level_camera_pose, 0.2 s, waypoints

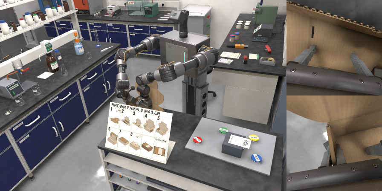R -163 1077 1581, 45 79 41, 67 0 -74, 12. L -79 1090 1462, 0 100 0, -69 0 72, 99. Base. Camera 1995, -5 54 84, 100 9 0
R459769645545579541567500426012 L480773616500600500431500572099 B500500500

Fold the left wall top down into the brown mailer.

R459771645546579542567500426011 L480775615500600500431500572099
